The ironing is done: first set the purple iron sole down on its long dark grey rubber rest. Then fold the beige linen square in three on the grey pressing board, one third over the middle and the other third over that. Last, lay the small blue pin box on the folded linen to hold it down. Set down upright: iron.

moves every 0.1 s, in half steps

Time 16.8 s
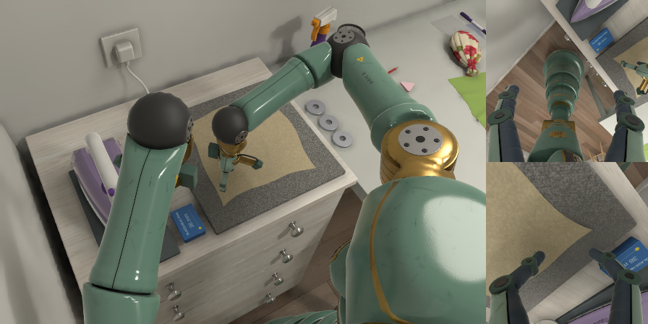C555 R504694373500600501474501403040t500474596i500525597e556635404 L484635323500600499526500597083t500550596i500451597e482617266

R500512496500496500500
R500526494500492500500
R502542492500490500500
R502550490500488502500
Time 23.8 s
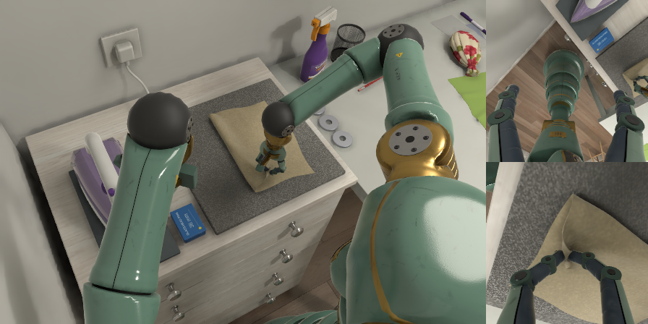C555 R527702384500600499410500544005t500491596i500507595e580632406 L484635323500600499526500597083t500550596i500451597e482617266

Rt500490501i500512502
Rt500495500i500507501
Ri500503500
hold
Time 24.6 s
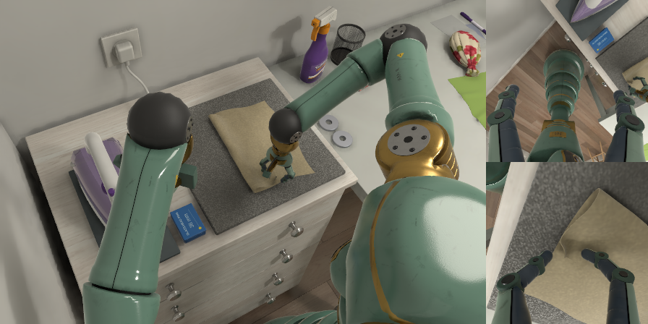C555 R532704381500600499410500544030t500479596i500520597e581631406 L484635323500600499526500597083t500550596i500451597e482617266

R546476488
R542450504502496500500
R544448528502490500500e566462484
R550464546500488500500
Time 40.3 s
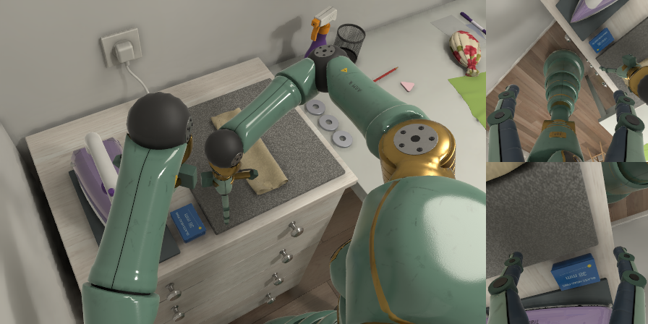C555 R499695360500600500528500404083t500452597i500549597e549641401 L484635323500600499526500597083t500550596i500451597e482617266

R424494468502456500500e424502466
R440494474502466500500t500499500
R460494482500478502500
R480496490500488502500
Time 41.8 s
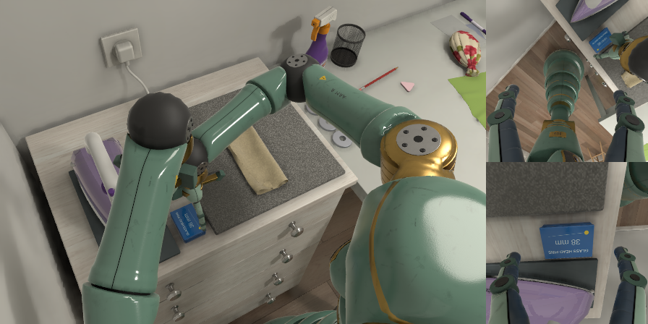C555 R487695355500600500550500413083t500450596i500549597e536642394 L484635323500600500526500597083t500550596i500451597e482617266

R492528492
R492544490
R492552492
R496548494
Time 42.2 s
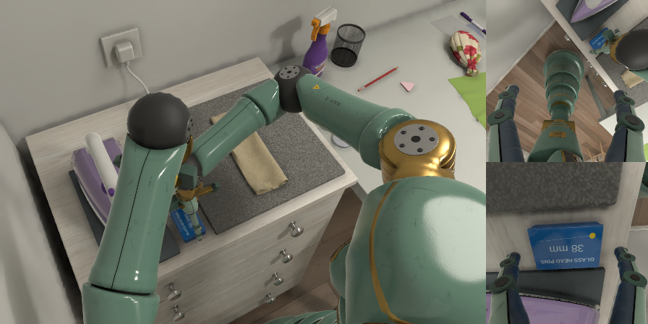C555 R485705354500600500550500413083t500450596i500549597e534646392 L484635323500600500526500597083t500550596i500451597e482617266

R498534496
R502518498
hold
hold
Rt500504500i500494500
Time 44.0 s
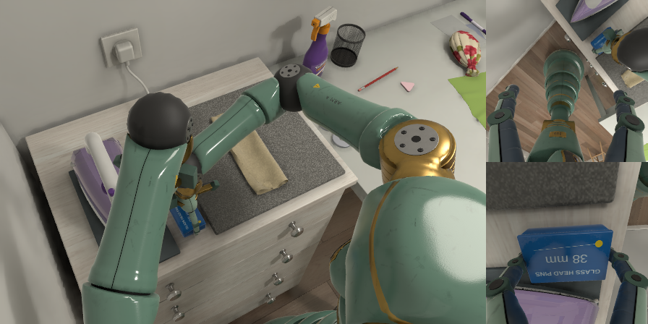C555 R485700354500600500550500413067t500461597i500538597e534645392 L484635323500600500526500597083t500550596i500451597e482617266

R502466498t500515501i500475498
R502482498
hold
hold
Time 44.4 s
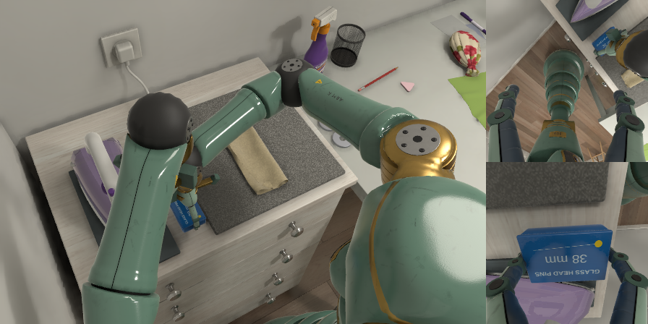C555 R485696353500600500550500413067t500460597i500538597e534643393 L484635323500600500526500597083t500550596i500451597e482617266

hold
R506498506
R514496518
R528494536
R540492556
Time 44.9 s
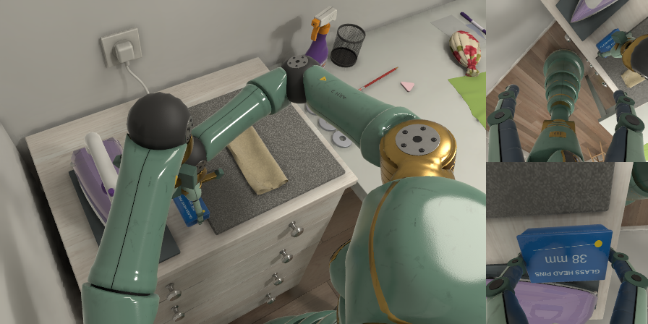C555 R487695358500600500550500413067t500460597i500538597e537642395 L484635323500600500526500597083t500550596i500451597e482617266

R550492574500502500500
R556490586
R560488590500502500500
R560488590500504500500
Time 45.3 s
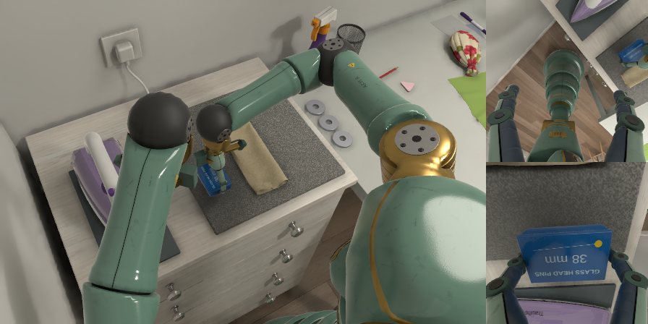C555 R498693376500600500549500413067t500460597i500538597e554638403 L484635323500600499526500597083t500550596i500451597e482617266

R560490590
R558490590500502500500
R556492584500502500500
R550498574
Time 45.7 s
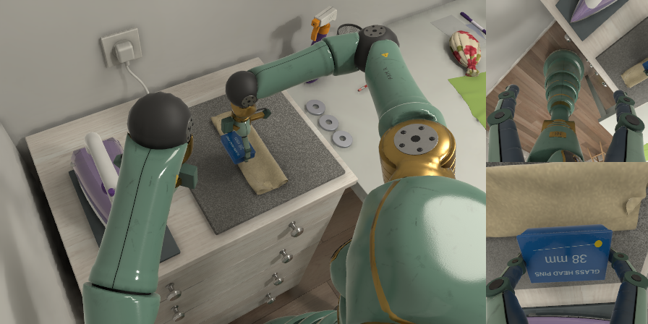C555 R511692395500600499547500412067t500460597i500538597e571633406 L484635323500600499526500597083t500550596i500451597e482617266

R534522550
R518544526502502498500
R506546508
R502538500500500500500
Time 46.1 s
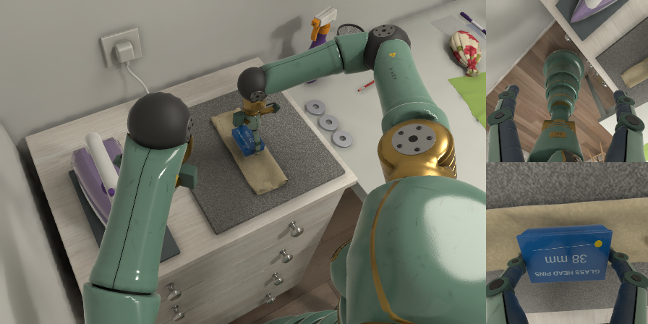C555 R515699402501600500546500411067t500460597i500538597e574633406 L484635323500600499526500597083t500550596i500451597e482617266

R502530498
R502524498
hold
R502502498
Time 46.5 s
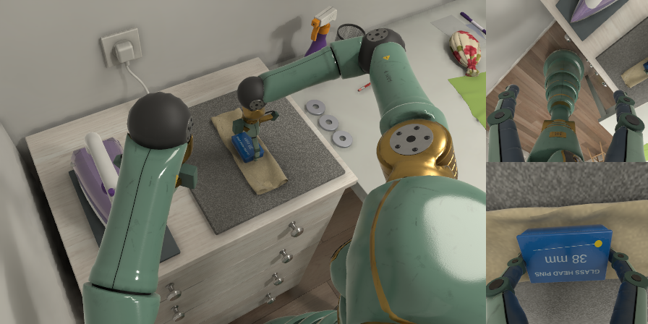C555 R515705402500600500547499412067t500460597i500538597e573635406 L484635323500600499526500597083t500550596i500451597e482617266

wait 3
Rt500513501i500479499
Rt500505501i500491501
Rt500499500i500501500
Rt500497500i500503500
Rt500496500i500504500
Rt500493500i500508500
Rt500495500i500506500
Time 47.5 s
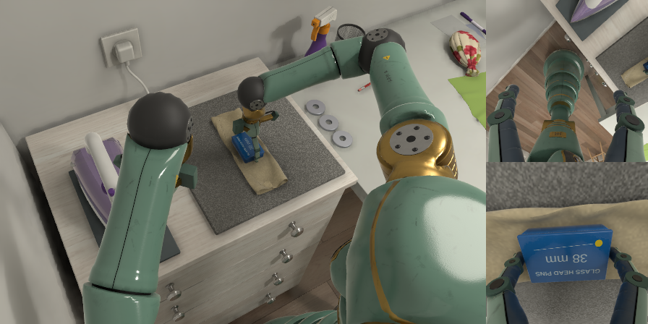C555 R515705402500600500547500411077t500455597i500543597e573635406 L484635323500600499526500597083t500550596i500451597e482617266

hold
hold
R502486496
R502468496
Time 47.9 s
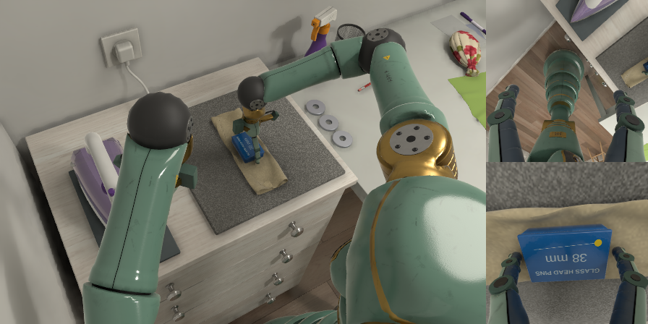C555 R515704402500600500547500411083t500452597i500547597e573634406 L484635323500600499526500597083t500550596i500451597e482617266

R504442492
R508422486500502500500
R516414468
R526416448
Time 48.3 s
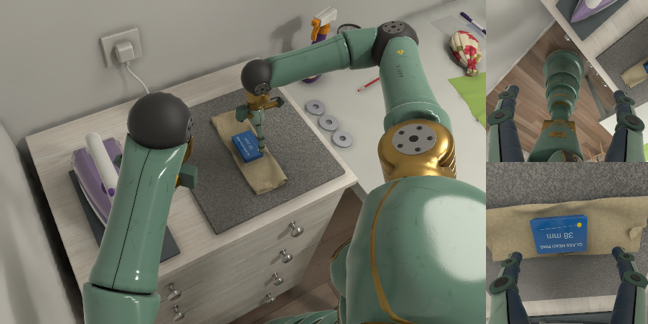C555 R517689399500600500546500411083t500452597i500547597e578630406 L484635323500600499526500597083t500550596i500451597e482617266

R532426440
R530438444
R522454456
R516470470500500500500
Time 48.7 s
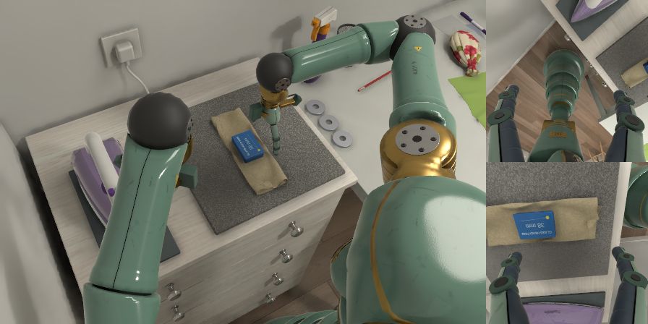C555 R523676388500600500546500411083t500452597i500547597e583626406 L484635323500600499526500597083t500550596i500451597e482617266

R510484484
hold
hold
hold
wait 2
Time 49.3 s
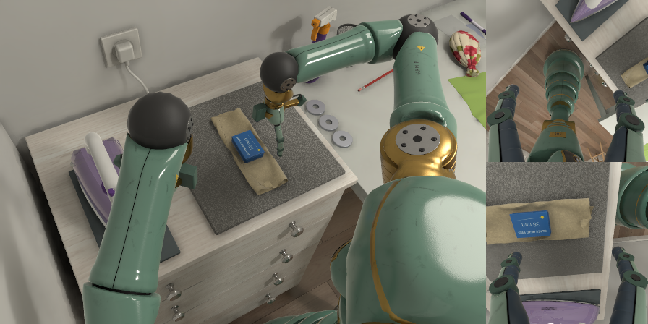C555 R524674387500600500546500411083t500452597i500547597e584626406 L484635323500600499526500597083t500550596i500451597e482617266

R498498496
hold
hold
hold
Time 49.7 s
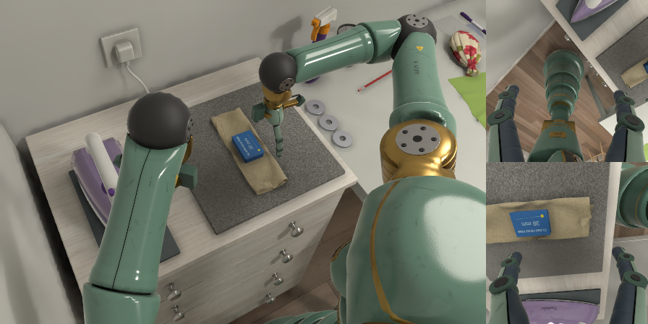C555 R523674386500600500546500411083t500452597i500547597e583626406 L484635323500600499526500597083t500550596i500451597e482617266

hold
hold
hold
hold
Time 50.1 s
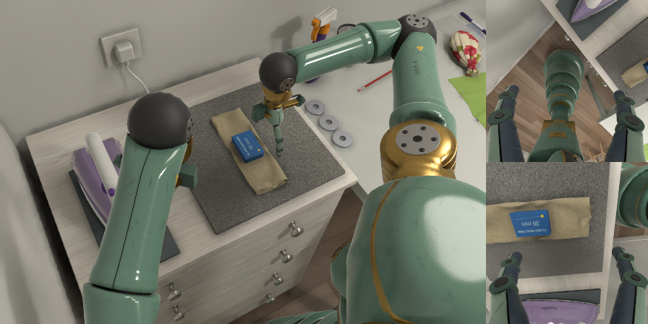C555 R523674386500600500546500411083t500452597i500547597e583626406 L484635323500600499526500597083t500550596i500451597e482617266

hold
hold
hold
hold
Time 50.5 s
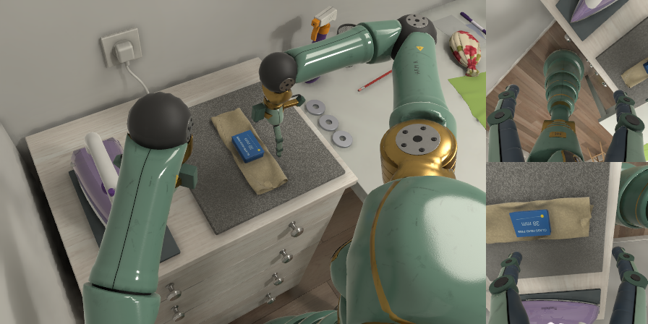C555 R523674386500600500546500411083t500452597i500547597e583626406 L484635323500600499526500597083t500550596i500451597e482617266

done
